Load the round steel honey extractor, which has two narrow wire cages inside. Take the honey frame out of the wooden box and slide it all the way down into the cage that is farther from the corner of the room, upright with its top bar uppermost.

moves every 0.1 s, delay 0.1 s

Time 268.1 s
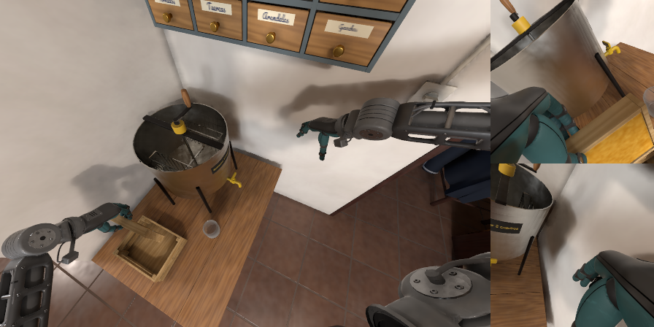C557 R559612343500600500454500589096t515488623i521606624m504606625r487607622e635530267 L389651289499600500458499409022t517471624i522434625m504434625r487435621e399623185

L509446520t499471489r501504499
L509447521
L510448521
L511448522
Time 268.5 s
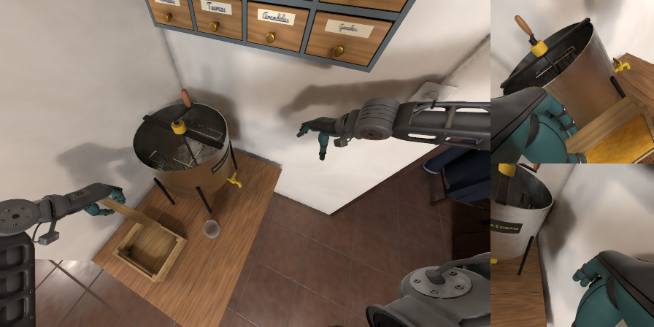C557 R559612343500600500454500589096t515488623i521606624m504606625r487607622e635530267 L393629298499600500458499409022t516471624i522434625m504434625r488435622e397616198

L511448523
L511450525
L512451527
L514453530
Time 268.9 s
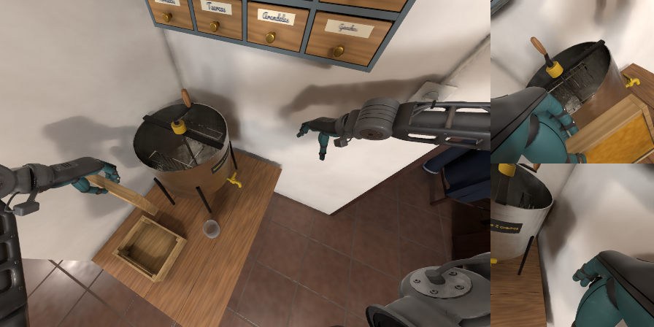C557 R559612343500600500454500589096t515488623i521606624m504606625r487607622e635530267 L398608308500600500458500409022t516471624i522434625m504434625r488435622e397607213

L516455533
L518459536501501500500
L519463539
L521471543
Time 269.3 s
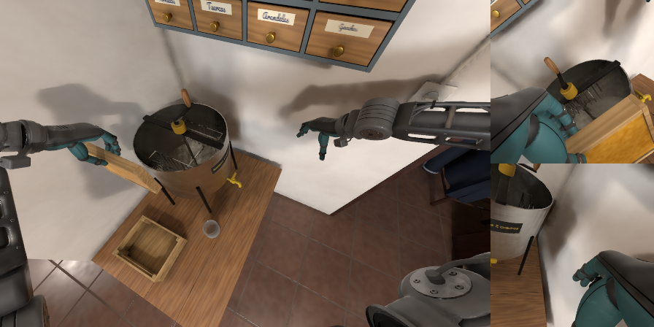C557 R559612343500600500454500589096t515488623i521606624m504606625r487607622e635530267 L405592323500600500457500410022t516471624i522434625m504434625r488435622e401594230

L523479547
L524489549
L524498549
L519511540
